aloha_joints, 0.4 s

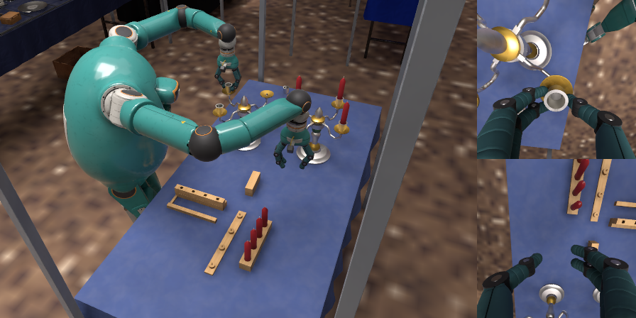R joints 77 77 -61 82 -86 93 52, 498 -411 1011, 0 0 -100, -87 49 0, 43, tips 0 -31 145, 12 30 147, -12 30 146. L joints 81 57 -63 110 -89 94 -143, 421 159 983, 0 0 -100, -85 53 0, 21, tips 0 20 145, 12 -21 147, -12 -14 145. Torso joints 487. Base. Camera 98 -1309 1883, 18 73 -66, 97 -25 -2
[1.422, 1.003, -1.097, 1.914, -1.552, 1.642, -2.498, 0.16, 0.000, 0.020, 0.145, 0.012, -0.021, 0.147, -0.012, -0.014, 0.145, 1.345, 1.341, -1.070, 1.431, -1.493, 1.632, 0.913, 0.34, 0.000, -0.031, 0.145, 0.012, 0.030, 0.147, -0.012, 0.030, 0.146, 0.487, 0.000, 0.000, 0.000]

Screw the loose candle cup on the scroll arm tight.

[1.424, 0.999, -1.097, 1.915, -1.551, 1.641, -2.495, 0.35, 0.000, 0.033, 0.145, 0.012, -0.030, 0.147, -0.012, -0.031, 0.146, 1.345, 1.341, -1.070, 1.431, -1.493, 1.632, 0.913, 0.35, 0.000, -0.030, 0.145, 0.012, 0.031, 0.147, -0.012, 0.030, 0.146, 0.487, 0.000, 0.000, 0.000]
